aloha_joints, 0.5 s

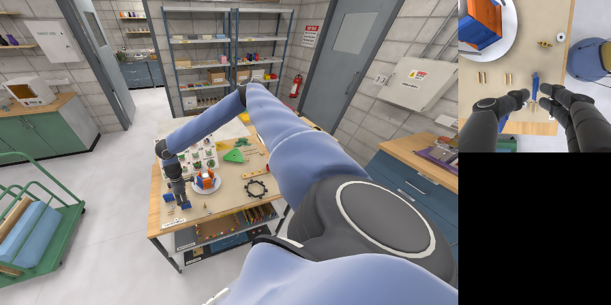R joints 91 38 -118 111 -65 -9 5, 665 -192 982, 1 0 -100, -91 41 -1, 16, tips 0 -20 177, 15 18 178, -15 19 178. Torso joints 929. Base. Camera 121 -63 1753, 57 -50 -65, -66 -75 0
[1.596, 0.658, -2.051, 1.937, -1.126, -0.155, 0.093, 0.11, 0.000, -0.020, 0.177, 0.015, 0.018, 0.178, -0.015, 0.019, 0.178, 0.929, 0.000, 0.000, 0.000]

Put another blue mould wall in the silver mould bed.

[1.558, 0.651, -2.059, 1.908, -1.100, -0.181, 0.059, 0.18, 0.000, -0.026, 0.177, 0.015, 0.025, 0.178, -0.015, 0.025, 0.178, 0.929, 0.000, 0.000, 0.000]
